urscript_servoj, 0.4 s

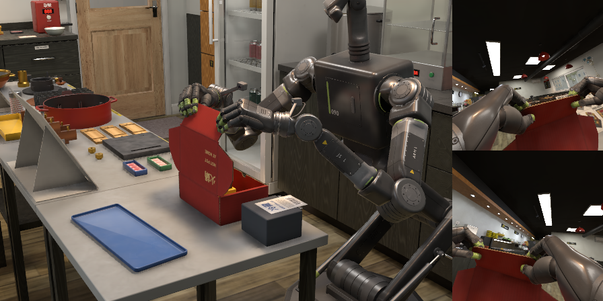R joints 47 29 -24 115 36 -34 38, 594 -71 1031, 56 71 -43, 60 1 80, 0, tips 16 42 124, 21 54 126, 5 52 124, -12 49 122, -27 49 110. L joints 49 32 -25 114 40 -34 36, 591 76 1033, 54 -71 -45, -60 5 -80, 0, tips 17 -41 124, 22 -54 127, 4 -50 125, -13 -47 121, -28 -49 110. Torso joints 183. Base. Camera 1339 1355 1443, -48 -82 -31, -86 51 -1
servoj([0.8254, 0.5003, -0.4229, 1.9986, 0.6281, -0.5928, 0.6579]) # right
rq_move(255) # right
set_thumb([0.016, 0.042, 0.124]) # right
set_index([0.021, 0.054, 0.126]) # right
set_middle([0.005, 0.052, 0.124]) # right
set_ring([-0.012, 0.049, 0.122]) # right
set_little([-0.027, 0.049, 0.110]) # right
servoj([0.8528, 0.5536, -0.4392, 1.9973, 0.7050, -0.5900, 0.6226]) # left
rq_move(255) # left
set_thumb([0.017, -0.041, 0.124]) # left
set_index([0.022, -0.054, 0.127]) # left
set_middle([0.004, -0.050, 0.125]) # left
set_ring([-0.013, -0.047, 0.121]) # left
set_little([-0.028, -0.049, 0.110]) # left
set_torso([0.183])
set_base([0.000, 0.000, 0.0000])

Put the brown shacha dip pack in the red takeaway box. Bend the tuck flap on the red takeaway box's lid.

servoj([0.7025, 0.5314, -0.4808, 1.9496, 0.5518, -0.1518, 0.4886]) # right
set_thumb([0.019, 0.078, 0.103]) # right
set_index([0.019, 0.026, 0.112]) # right
set_middle([0.005, 0.046, 0.121]) # right
set_ring([-0.011, 0.041, 0.118]) # right
servoj([0.7842, 0.6396, -0.5498, 1.9505, 0.6973, -0.1738, 0.4003]) # left
set_thumb([0.018, -0.077, 0.103]) # left
set_index([0.019, -0.025, 0.112]) # left
set_middle([0.005, -0.040, 0.120]) # left
set_ring([-0.011, -0.043, 0.119]) # left
set_base([0.000, 0.000, 0.0001])
